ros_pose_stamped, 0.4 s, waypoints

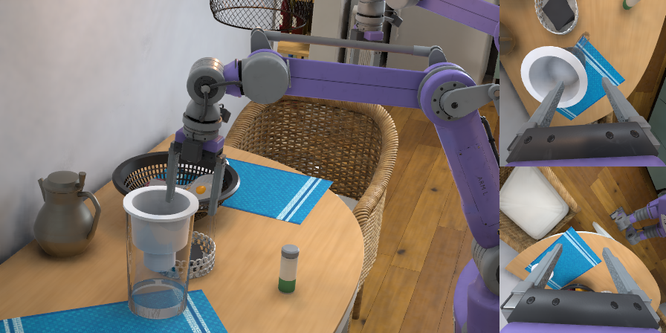R 350 -369 1045, 0 0 -100, -68 73 0, 80. L 499 346 988, 8 2 -100, -100 0 -8, 75. Camera -39 1622 1680, 29 -87 -41, -94 -35 7
right_pose: {position: {x: 0.3504, y: -0.3691, z: 1.0449}, orientation: {x: 0.368, y: -0.930, z: 0.001, w: 0.001}}
right_gripper: {position: 0.0800}
left_pose: {position: {x: 0.4987, y: 0.3459, z: 0.9881}, orientation: {x: -0.706, y: 0.708, z: -0.022, w: 0.034}}
left_gripper: {position: 0.0752}

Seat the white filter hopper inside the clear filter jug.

left_pose: {position: {x: 0.4900, y: 0.3466, z: 1.0193}, orientation: {x: -0.706, y: 0.707, z: -0.023, w: 0.035}}
